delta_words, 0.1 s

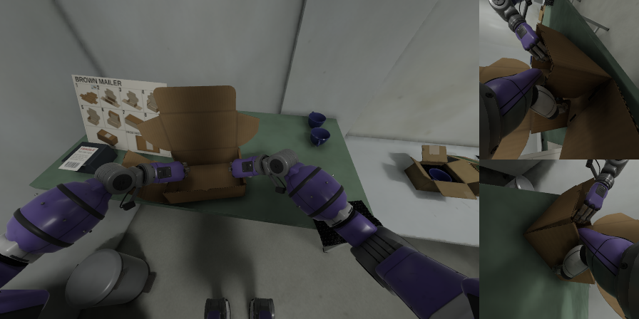R 3 523 364, -9 83 55, -99 -3 -10, 4, tips 15 38 123, 21 56 124, 4 57 124, -13 58 122. L -229 504 345, -12 78 62, -99 -2 -16, 3, tips 21 -40 122, 18 -59 125, 4 -56 124, -12 -51 120. Base. Head 0 51. Camera 1370, 0 77 63, 100 0 0

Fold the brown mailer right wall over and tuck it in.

R down 5 away 1 tipaway 1 close 4t502523489i499486494m500494497r501495498 L up 46 tipaway 0 open 25t494516501i502491499m500489501r500485501 B500500500
